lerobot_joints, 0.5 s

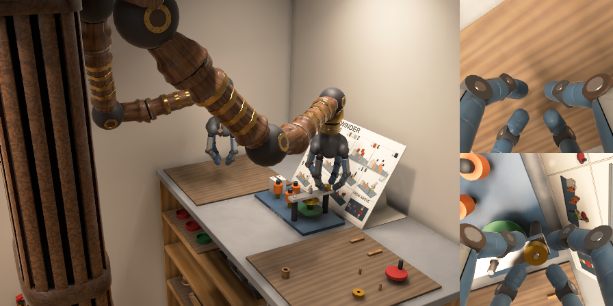R joints -3 38 -32 65 19 -98 99, 745 4 124, 0 0 -100, 40 -92 1, 42, tips 0 -31 179, 30 0 179, 0 31 179, -30 0 178. L joints 85 29 -89 105 30 -104 26, 551 392 108, 0 0 -100, -97 -25 0, 33, tips 0 26 178, 27 0 179, 0 -26 178, -27 0 179. Torso joints 604. Base. Camera -222 -1219 826, 41 83 -36, 89 -45 -1
{"right_j1.pos": -2.7, "right_j2.pos": 37.9, "right_j3.pos": -32.3, "right_j4.pos": 65.4, "right_j5.pos": 19.0, "right_j6.pos": -98.0, "right_j7.pos": 98.6, "right_grip.pos": 22, "right_thumb_x.pos": 0.0, "right_thumb_y.pos": -31.0, "right_thumb_z.pos": 178.7, "right_index_x.pos": 30.4, "right_index_y.pos": -0.3, "right_index_z.pos": 178.5, "right_middle_x.pos": -0.1, "right_middle_y.pos": 30.6, "right_middle_z.pos": 178.7, "right_ring_x.pos": -30.5, "right_ring_y.pos": 0.1, "right_ring_z.pos": 178.2, "left_j1.pos": 84.8, "left_j2.pos": 28.8, "left_j3.pos": -88.8, "left_j4.pos": 105.1, "left_j5.pos": 29.6, "left_j6.pos": -103.6, "left_j7.pos": 26.0, "left_grip.pos": 17, "left_thumb_x.pos": 0.0, "left_thumb_y.pos": 26.4, "left_thumb_z.pos": 178.4, "left_index_x.pos": 26.9, "left_index_y.pos": 0.1, "left_index_z.pos": 179.1, "left_middle_x.pos": 0.3, "left_middle_y.pos": -26.4, "left_middle_z.pos": 178.5, "left_ring_x.pos": -26.8, "left_ring_y.pos": -0.2, "left_ring_z.pos": 178.7, "t1.pos": 603.8, "forward.pos": 0.0, "left.pos": 0.0, "turn_left.pos": 0.0}

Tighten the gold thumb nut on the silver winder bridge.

{"right_j1.pos": 2.8, "right_j2.pos": 40.8, "right_j3.pos": -43.7, "right_j4.pos": 65.2, "right_j5.pos": 26.8, "right_j6.pos": -96.4, "right_j7.pos": 45.5, "right_grip.pos": 21, "right_thumb_x.pos": 0.0, "right_thumb_y.pos": -30.8, "right_thumb_z.pos": 178.1, "right_index_x.pos": 30.5, "right_index_y.pos": -0.3, "right_index_z.pos": 178.5, "right_middle_x.pos": -0.1, "right_middle_y.pos": 31.1, "right_middle_z.pos": 178.9, "right_ring_x.pos": -30.1, "right_ring_y.pos": -0.3, "right_ring_z.pos": 178.2, "left_j1.pos": 84.9, "left_j2.pos": 28.8, "left_j3.pos": -88.8, "left_j4.pos": 105.1, "left_j5.pos": 29.6, "left_j6.pos": -103.6, "left_j7.pos": 26.0, "left_grip.pos": 17, "left_thumb_x.pos": 0.0, "left_thumb_y.pos": 26.3, "left_thumb_z.pos": 178.4, "left_index_x.pos": 27.3, "left_index_y.pos": 0.1, "left_index_z.pos": 179.6, "left_middle_x.pos": 0.4, "left_middle_y.pos": -26.3, "left_middle_z.pos": 178.4, "left_ring_x.pos": -26.2, "left_ring_y.pos": -0.1, "left_ring_z.pos": 178.6, "t1.pos": 603.6, "forward.pos": 0.1, "left.pos": -0.1, "turn_left.pos": 0.0}
